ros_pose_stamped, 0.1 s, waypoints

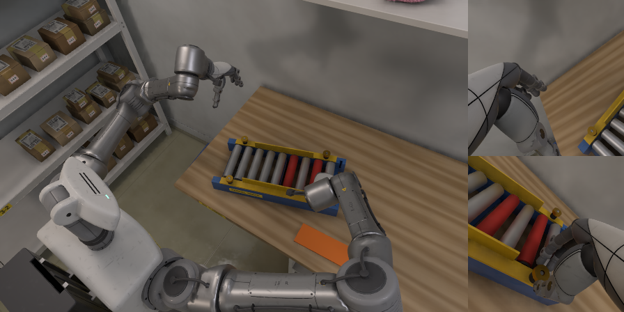R 587 -318 101, 0 0 -100, 97 24 0, 23, tips 15 30 134, 26 69 136, 7 69 135, -11 46 60. L 640 67 348, 0 0 -100, -100 0 0, 104, tips 9 10 133, 25 -112 135, 7 -113 135, -11 -113 131. Base. Camera 59 -505 1103, 41 43 -80, 59 -80 -12
right_pose: {position: {x: 0.5872, y: -0.3185, z: 0.1007}, orientation: {x: -0.618, y: -0.786, z: 0.000, w: 0.000}}
right_gripper: {position: 0.0229}
right_thumb: {thumb_x: 0.0151, thumb_y: 0.0296, thumb_z: 0.1341}
right_index: {index_x: 0.0265, index_y: 0.0688, index_z: 0.1361}
right_middle: {middle_x: 0.0068, middle_y: 0.0686, middle_z: 0.1351}
right_ring: {ring_x: -0.0108, ring_y: 0.0462, ring_z: 0.0600}
left_pose: {position: {x: 0.6405, y: 0.0673, z: 0.3482}, orientation: {x: -0.707, y: 0.707, z: 0.001, w: 0.000}}
left_gripper: {position: 0.1037}
left_thumb: {thumb_x: 0.0088, thumb_y: 0.0099, thumb_z: 0.1331}
left_index: {index_x: 0.0249, index_y: -0.1125, index_z: 0.1348}
left_middle: {middle_x: 0.0065, middle_y: -0.1126, middle_z: 0.1353}
left_ring: {ring_x: -0.0113, ring_y: -0.1132, ring_z: 0.1313}
base: {forward: 0.0000, left: 0.0000, turn_left: 0.000}

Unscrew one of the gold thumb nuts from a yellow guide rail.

right_pose: {position: {x: 0.5877, y: -0.3190, z: 0.1001}, orientation: {x: -0.623, y: -0.782, z: 0.000, w: 0.001}}
right_gripper: {position: 0.0220}
right_thumb: {thumb_x: 0.0155, thumb_y: 0.0311, thumb_z: 0.1340}
right_index: {index_x: 0.0261, index_y: 0.0677, index_z: 0.1357}
right_middle: {middle_x: 0.0068, middle_y: 0.0695, middle_z: 0.1352}
right_ring: {ring_x: -0.0108, ring_y: 0.0460, ring_z: 0.0602}
left_pose: {position: {x: 0.6404, y: 0.0674, z: 0.3480}, orientation: {x: -0.707, y: 0.707, z: 0.001, w: 0.000}}
